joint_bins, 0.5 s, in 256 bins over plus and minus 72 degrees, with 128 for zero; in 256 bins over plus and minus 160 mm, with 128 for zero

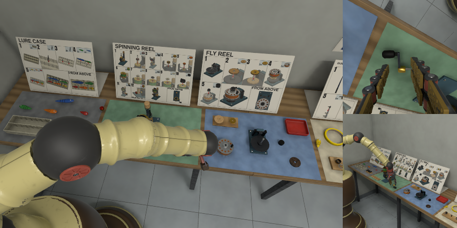R joints 74 26 40 72 32 46 -111, 307 -585 69, 37 9 -92, -25 97 -1, 44. Torso joints 158. Base. Camera -58 -470 932, 54 -7 -84, -17 -99 -2

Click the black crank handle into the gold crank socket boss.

127 129 128 127 128 127 128 46 128 128 128 128
